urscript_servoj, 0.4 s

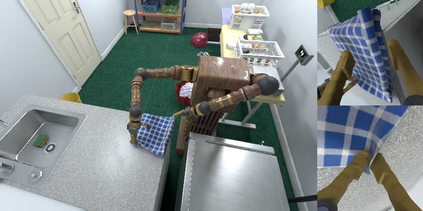R joints 116 71 63 91 -95 -59 111, 558 -484 946, 50 -4 -87, 87 1 50, 3. L joints 131 -11 58 94 -16 -20 47, 353 -230 979, -3 -63 -77, 13 76 -63, 56. Torso joints 332. Camera 876 -213 1796, -58 -17 -79, -23 97 -4
servoj([2.0183, 1.2433, 1.1028, 1.5800, -1.6530, -1.0299, 1.9375]) # right
rq_move(247) # right
servoj([2.2894, -0.1945, 1.0059, 1.6404, -0.2742, -0.3460, 0.8127]) # left
rq_move(113) # left
set_torso([0.332])

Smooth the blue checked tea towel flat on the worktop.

rq_move(255) # right
servoj([2.2968, -0.2110, 1.0106, 1.6321, -0.2448, -0.3816, 0.8476]) # left
